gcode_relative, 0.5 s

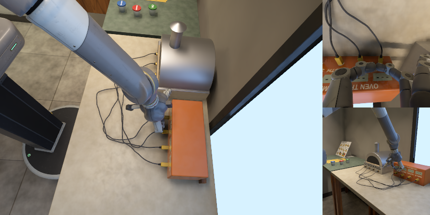R 719 6 80, 30 11 -95, -12 99 8, 0, tips 0 -13 158, 30 118 163, 0 7 160, -30 121 159. Camera 699 -285 738, 1 46 -89, 99 15 9

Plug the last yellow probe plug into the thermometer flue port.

G91 G1 X-7.8 Y-6.4 Z8.3 A0.0 B0.0 C0.0 S49.3
M100 (thumb) 0.0 -36.1 17.8
M100 (index) 0.0 5.5 -3.8
M100 (middle) 0.0 40.3 18.0
M100 (ring) 0.0 3.0 -2.8
